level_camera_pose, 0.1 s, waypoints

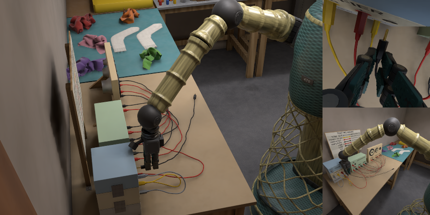R -74 1087 1114, -2 100 0, -21 0 98, 13. Base. Camera 1193, -2 59 81, 100 3 0
R482772529498600500479500598013 B500500500

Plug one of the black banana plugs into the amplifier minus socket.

R479772528498600500478499598000 B500500501
